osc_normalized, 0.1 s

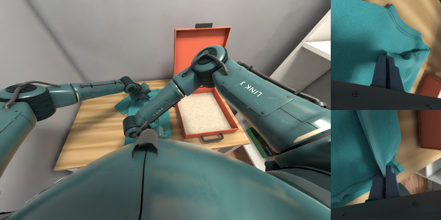R 298 -26 24, 0 -50 -87, -1 -87 50, 3. L 604 37 29, 40 -36 -85, 21 -86 46, 3. Base. Camera 103 -10 541, 60 -8 -80, -13 -99 0

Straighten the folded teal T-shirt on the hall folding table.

[0.001, -0.016, 0.009, 0.000, 0.000, 0.000, 0.64, 0.004, -0.017, 0.006, 0.000, 0.000, 0.000, 0.59, 0.000, 0.000, 0.000]
